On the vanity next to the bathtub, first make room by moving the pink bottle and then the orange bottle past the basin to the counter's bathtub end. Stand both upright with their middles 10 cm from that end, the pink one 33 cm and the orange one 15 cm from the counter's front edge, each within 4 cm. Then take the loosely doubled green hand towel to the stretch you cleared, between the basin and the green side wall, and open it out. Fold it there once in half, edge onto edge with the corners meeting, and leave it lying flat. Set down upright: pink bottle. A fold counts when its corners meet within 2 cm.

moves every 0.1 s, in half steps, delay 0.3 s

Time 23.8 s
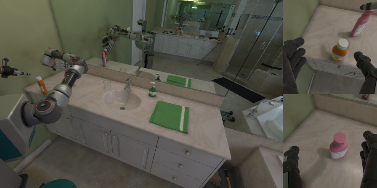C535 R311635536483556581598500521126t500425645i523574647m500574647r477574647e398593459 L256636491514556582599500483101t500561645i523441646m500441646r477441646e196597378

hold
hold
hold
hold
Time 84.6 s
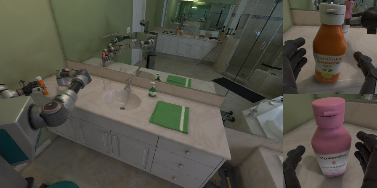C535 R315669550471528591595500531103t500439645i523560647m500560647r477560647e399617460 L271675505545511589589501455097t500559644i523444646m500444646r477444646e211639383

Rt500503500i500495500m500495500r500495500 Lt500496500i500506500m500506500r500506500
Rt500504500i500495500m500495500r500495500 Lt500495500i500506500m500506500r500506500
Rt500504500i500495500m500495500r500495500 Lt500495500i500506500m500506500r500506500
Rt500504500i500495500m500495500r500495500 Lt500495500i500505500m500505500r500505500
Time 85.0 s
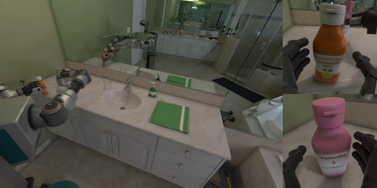C535 R315669550471528591595500531096t500441645i523555646m500554646r477555647e399617460 L271675505545511589589501455088t500557644i523450646m500450646r477450646e211639383

Rt500504500i500495500m500495500r500495500 Lt500495500i500505500m500505500r500505500
Rt500505500i500495500m500495500r500495500 Lt500494500i500505500m500505500r500505500
Rt500505500i500495500m500500501r500495500 Lt500494500i500500501m500505500r500505500
Rt500505500i500495500m500501500r500495500 Lt500495500i500499500m500505500r500505500
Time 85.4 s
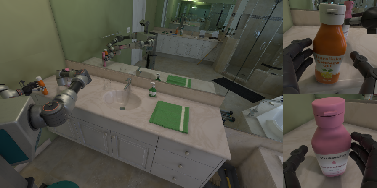C535 R315669550471528591595500531086t500445645i523548646m500548646r477549647e399617460 L271675505545511589589501455076t500551644i523458646m500458646r477458646e211639383

Rt500505500i500499500r500495500 Lt500495500m500500501r500505500
Rt500505500r500501500 Lt500495500m500499500r500505500
Rt500504500i500501500r500501500 Lt500495500r500501500
Rt500504500 Lt500495500r500499500
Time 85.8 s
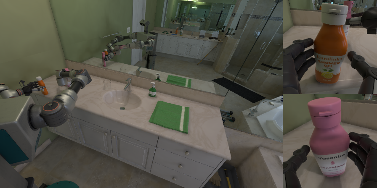C535 R315669550471528591595500531080t500450645i523544646m500547647r477544646e399617460 L271674505545511589589501455066t500545644i523459647m500462646r477463646e211639383

Rt500504500 Lt500495500r500499500
Lt500495500
Rt500504500 Lt500499500i500501500m500501500
Rt500507499i500495500m500495500r500495500 Lt500487498i500507499m500508499r500508499
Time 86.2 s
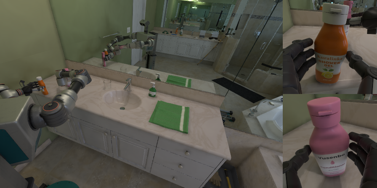C535 R315669550471528591595500531076t500454645i523545646m500548646r477545646e399617460 L270675505545511589589501455062t500540644i523458646m500460647r477463646e211639382

Rt500519498i500488500m500489500r500488500 Lt500476495i500514499m500514499r500514498
Rt500530493i500481498m500483499r500482498 Lt500469491i500517498m500518497r500518497
Rt500531493i500481498m500484499r500482498
Rt500533491i500479497m500482498r500480497 Lt500468490i500518497m500519496r500519496
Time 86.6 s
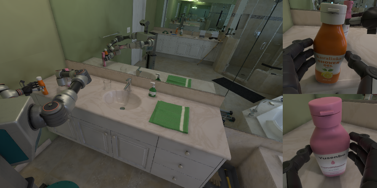C535 R315669550471528591595500531073t500456645i523545646m500547646r477545646e399617460 L271675505545511589589500455060t500538645i523459646m500461646r477463646e211639382

Lt500469490
Lm500519497
Rt500532492
hold
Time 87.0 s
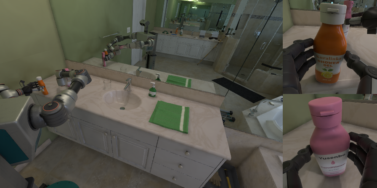C535 R315669550471528591595500531069t500458645i523544647m500545647r477543646e399617460 L271675505545511589589501455057t500536644i523460646m500462646r477464646e211639383

hold
hold
hold
hold
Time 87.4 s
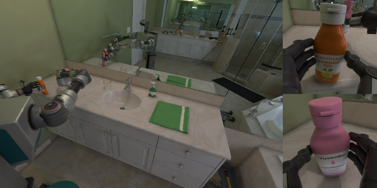C535 R315669550471528591595500531068t500458645i523544647m500545647r477543646e399617460 L271675505545511589589501455057t500536644i523460646m500462646r477464646e211639383

hold
hold
hold
hold
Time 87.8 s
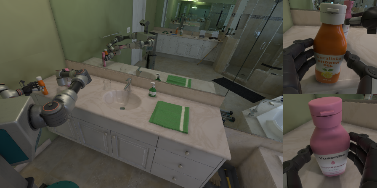C535 R315669550471528591595500531068t500458645i523544647m500545647r477543646e399617460 L271675505545511589589501455057t500536644i523460646m500462646r477464646e211639383

hold
hold
hold
hold
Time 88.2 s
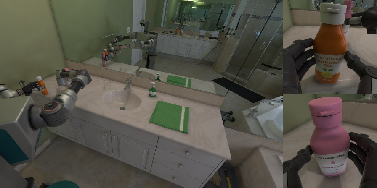C535 R315669550471528591595500531068t500458645i523544647m500545647r477543646e399617460 L271675505545511589589501455057t500536644i523460646m500462646r477464646e211639383

hold
hold
hold
hold
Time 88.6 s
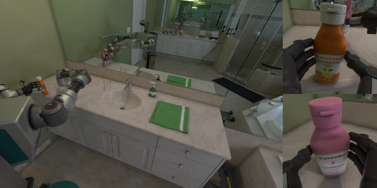C535 R315669550471528591595500531068t500458645i523544647m500545647r477543646e399617460 L271675505545511589589501455057t500536644i523460646m500462646r477464646e211639383

hold
hold
hold
hold
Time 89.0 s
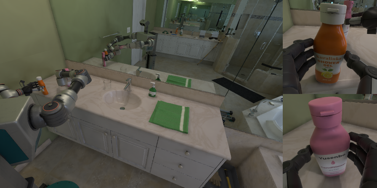C535 R315669550471528591595500531068t500458645i523544647m500545647r477543646e399617460 L271675505545511589589501455057t500536644i523460646m500462646r477464646e211639383

hold
hold
hold
hold
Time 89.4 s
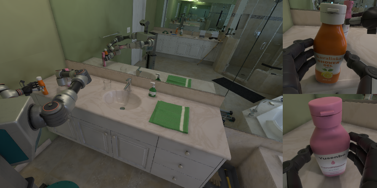C535 R315669550471528591595500531068t500458645i523544647m500545647r477543646e399617460 L271675505545511589589501455057t500536644i523460646m500462646r477464646e211639383

hold
hold
hold
hold
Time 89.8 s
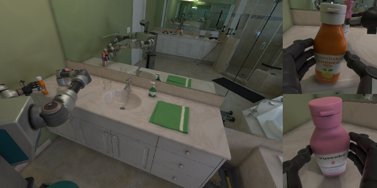C535 R315669550471528591595500531068t500458645i523544647m500545647r477543646e399617460 L271675505545511589589501455057t500536644i523460646m500462646r477464646e211639383

hold
hold
hold
hold
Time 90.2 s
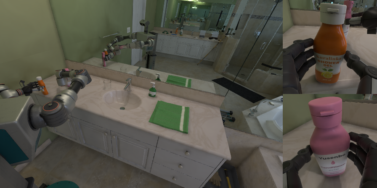C535 R315669550471528591595500531068t500458645i523544647m500545647r477543646e399617460 L271675505545511589589501455057t500536644i523460646m500462646r477464646e211639383

hold
hold
hold
hold
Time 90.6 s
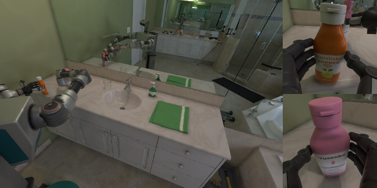C535 R315669550471528591595500531068t500458645i523544647m500545647r477543646e399617460 L271675505545511589589501455057t500536644i523460646m500462646r477464646e211639383

hold
hold
hold
hold
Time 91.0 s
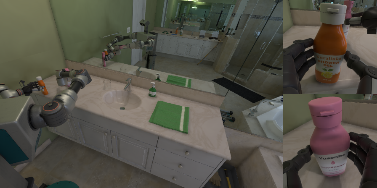C535 R315669550471528591595500531068t500458645i523544647m500545647r477543646e399617460 L271675505545511589589501455057t500536644i523460646m500462646r477464646e211639383

hold
hold
hold
hold
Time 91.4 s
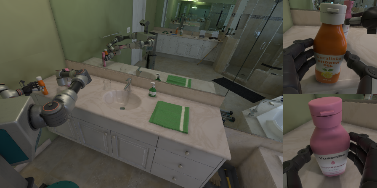C535 R315669550471528591595500531068t500458645i523544647m500545647r477543646e399617460 L271675505545511589589501455057t500536644i523460646m500462646r477464646e211639383

hold
hold
hold
hold
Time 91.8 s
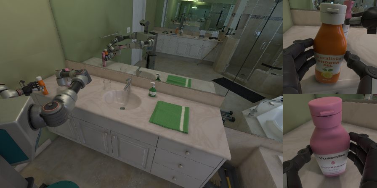C535 R315669550471528591595500531068t500458645i523544647m500545647r477543646e399617460 L271675505545511589589501455057t500536644i523460646m500462646r477464646e211639383

hold
hold
hold
hold
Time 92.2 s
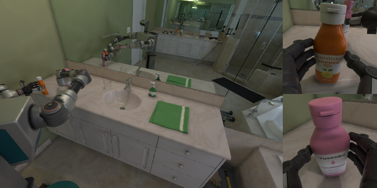C535 R315669550471528591595500531068t500458645i523544647m500545647r477543646e399617460 L271675505545511589589501455057t500536644i523460646m500462646r477464646e211639383

hold
hold
hold
hold
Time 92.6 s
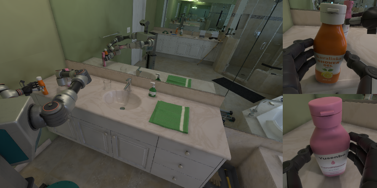C535 R315669550471528591595500531068t500458645i523544647m500545647r477543646e399617460 L271675505545511589589501455057t500536644i523460646m500462646r477464646e211639383

hold
hold
hold
hold
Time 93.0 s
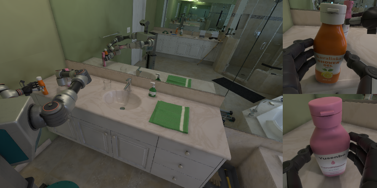C535 R315669550471528591595500531068t500458645i523544647m500545647r477543646e399617460 L271675505545511589589501455057t500536644i523460646m500462646r477464646e211639383

R499484497 L499484497
R498466493 L498466493
R502444479502494501500 L497444480500502500500
R508426464503488499500 L494428465501504498500
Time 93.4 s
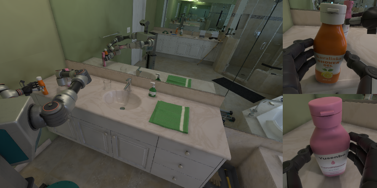C535 R315669550471528591595500531068t500458645i523544646m500545647r477543646e400617460 L271674505545511589589500455057t500536644i523460646m500462646r477464646e211639382

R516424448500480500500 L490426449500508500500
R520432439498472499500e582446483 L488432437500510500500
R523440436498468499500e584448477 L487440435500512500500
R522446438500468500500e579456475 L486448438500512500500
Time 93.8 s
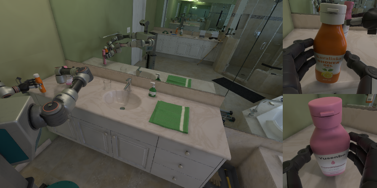C535 R316656544465528589593500537068t500458645i523544646m500545647r477543646e410608458 L269662500547511588588500453057t500536644i523461646m500462646r477465646e204628377

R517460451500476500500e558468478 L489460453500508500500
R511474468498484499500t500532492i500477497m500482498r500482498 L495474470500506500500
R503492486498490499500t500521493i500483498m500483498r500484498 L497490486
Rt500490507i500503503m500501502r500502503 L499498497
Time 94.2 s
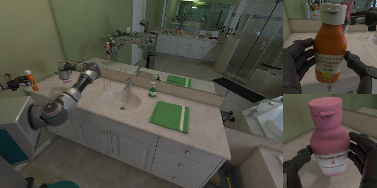C535 R319645532447528580584500555067t500459645i523544646m500544646r477540646e423600455 L267650488553511584585500447057t500536644i523461646m500462646r477465646e199616369

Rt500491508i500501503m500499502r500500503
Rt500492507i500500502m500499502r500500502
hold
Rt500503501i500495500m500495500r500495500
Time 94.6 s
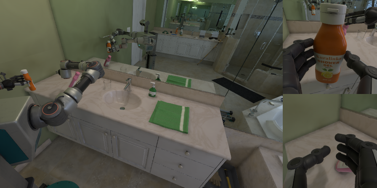C535 R321642527441529576579500561018t500488640i523521645m500524646r477521645e428597453 L266647483555511583584500445057t500536644i523461646m500462646r477465646e197612366

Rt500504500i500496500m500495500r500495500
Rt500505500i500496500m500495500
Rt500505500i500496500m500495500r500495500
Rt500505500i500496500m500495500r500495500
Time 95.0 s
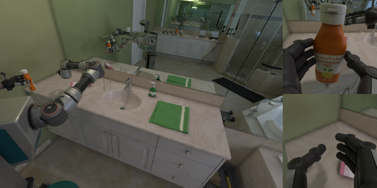C535 R321642527441529576579500561019t500484645i523519646m500520647r477519646e428597453 L266647483555511583583500445057t500536644i523461646m500462646r477465646e197612366

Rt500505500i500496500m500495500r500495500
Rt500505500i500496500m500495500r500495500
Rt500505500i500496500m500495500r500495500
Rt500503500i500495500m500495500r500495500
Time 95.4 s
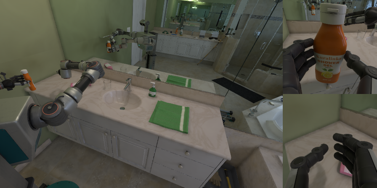C535 R321642527441529576579500561009t500488645i523515646m500515647r477514647e428597453 L266647483555511583583500445057t500536644i523461646m500462646r477465646e197612366

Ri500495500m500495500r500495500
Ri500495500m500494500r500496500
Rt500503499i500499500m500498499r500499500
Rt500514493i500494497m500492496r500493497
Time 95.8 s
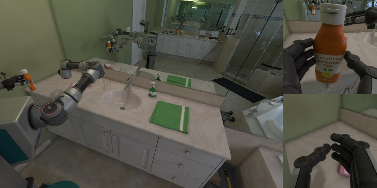C535 R321642527441529576579500561000t500493645i523509646m500510647r477508647e428597453 L266647483555511583583500445057t500536644i523461646m500462646r477465646e197612366

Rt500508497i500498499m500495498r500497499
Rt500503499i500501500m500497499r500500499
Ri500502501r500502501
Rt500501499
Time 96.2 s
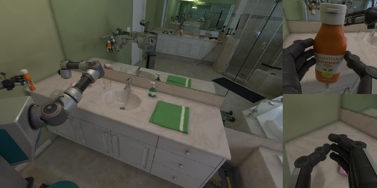C535 R321642527441529576579500561000t500495645i523506646m500508647r477504646e428597453 L266647483555511583583500445057t500536644i523461646m500462646r477465646e197612366

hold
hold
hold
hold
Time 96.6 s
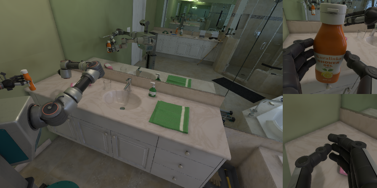C535 R321642527441529576579500561000t500495645i523505646m500510648r477504646e428597453 L266647483555511583583500445057t500536644i523461646m500462646r477465646e197612366

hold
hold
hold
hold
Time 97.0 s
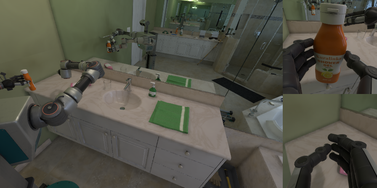C535 R321642527441529576579500561000t500495644i523506646m500509647r477504646e428597453 L266647483555511583583500445057t500536644i523461646m500462646r477465646e197612366

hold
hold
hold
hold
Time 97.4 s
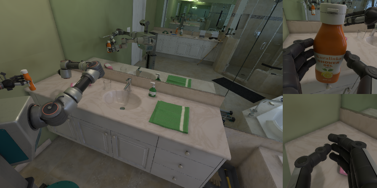C535 R321642527441529576579500561000t500495644i523506646m500509647r477504646e428597453 L266647483555511583583500445057t500536644i523461646m500462646r477465646e197612366

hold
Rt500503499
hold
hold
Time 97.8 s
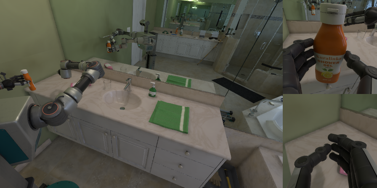C535 R321642527441529576579500561000t500495644i523506646m500509647r477504646e428597453 L266647483555511583583500445057t500536644i523461646m500462646r477465646e197612366

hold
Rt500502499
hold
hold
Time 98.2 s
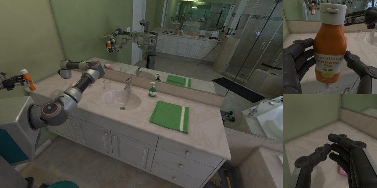C535 R321642527441529576579500561000t500495645i523506646m500509647r477504646e428597453 L266647483555511583583500445057t500536644i523461646m500462646r477465646e197612366

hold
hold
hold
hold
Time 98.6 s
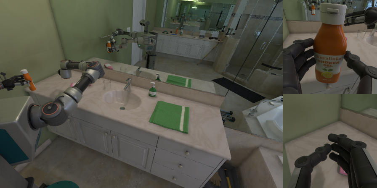C535 R321642527441529576579500561000t500495645i523506646m500509647r477504646e428597453 L266647483555511583583500445057t500536644i523461646m500462646r477465646e197612366

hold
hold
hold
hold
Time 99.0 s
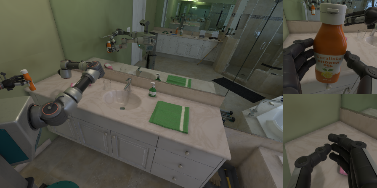C535 R321642527441529576579500561000t500495645i523506646m500509647r477504646e428597453 L266647483555511583583500445057t500536644i523461646m500462646r477465646e197612366

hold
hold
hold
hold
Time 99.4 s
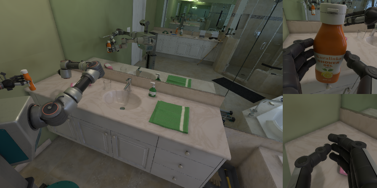C535 R321642527441529576579500561000t500495645i523506646m500509647r477504646e428597453 L266647483555511583583500445057t500536644i523461646m500462646r477465646e197612366

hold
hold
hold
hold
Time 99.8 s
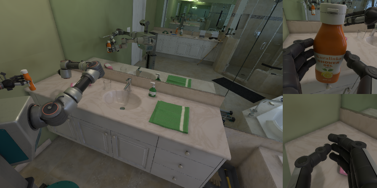C535 R321642527441529576579500561000t500495645i523506646m500509647r477504646e428597453 L266647483555511583583500445057t500536644i523461646m500462646r477465646e197612366

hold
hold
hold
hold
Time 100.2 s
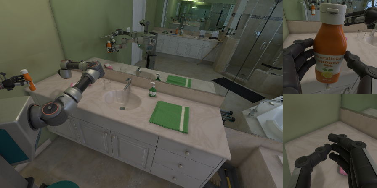C535 R321642527441529576579500561000t500495645i523506646m500509647r477504646e428597453 L266647483555511583583500445057t500536644i523461646m500462646r477465646e197612366

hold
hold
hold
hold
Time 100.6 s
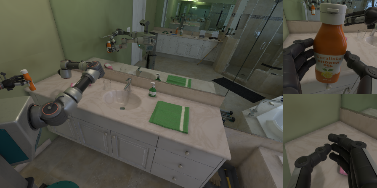C535 R321642527441529576579500561000t500495645i523506646m500509647r477504646e428597453 L266647483555511583583500445057t500536644i523461646m500462646r477465646e197612366

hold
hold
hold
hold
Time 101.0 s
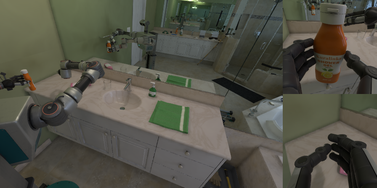C535 R321642527441529576579500561000t500495645i523506646m500509647r477504646e428597453 L266647483555511583583500445057t500536644i523461646m500462646r477465646e197612366

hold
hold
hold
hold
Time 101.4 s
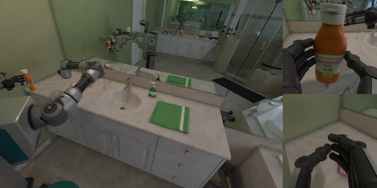C535 R321642527441529576579500561000t500495645i523506646m500509647r477504646e428597453 L266647483555511583583500445057t500536644i523461646m500462646r477465646e197612366

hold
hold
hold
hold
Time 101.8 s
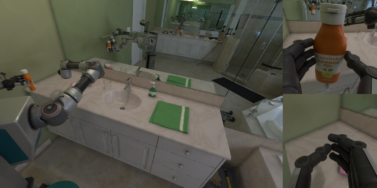C535 R321642527441529576579500561000t500495645i523506646m500509647r477504646e428597453 L266647483555511583583500445057t500536644i523461646m500462646r477465646e197612366

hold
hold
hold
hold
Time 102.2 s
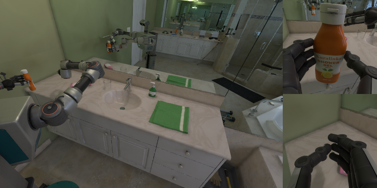C535 R321642527441529576579500561000t500495645i523506646m500509647r477504646e428597453 L266647483555511583583500445057t500536644i523461646m500462646r477465646e197612366

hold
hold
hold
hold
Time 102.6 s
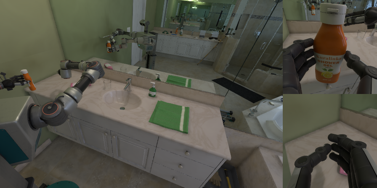C535 R321642527441529576579500561000t500495645i523506646m500509647r477504646e428597453 L266647483555511583583500445057t500536644i523461646m500462646r477465646e197612366

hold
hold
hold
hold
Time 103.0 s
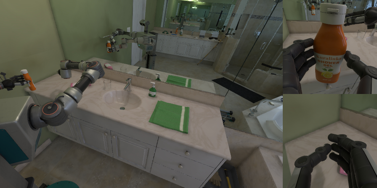C535 R321642527441529576579500561000t500495645i523506646m500509647r477504646e428597453 L266647483555511583583500445057t500536644i523461646m500462646r477465646e197612366

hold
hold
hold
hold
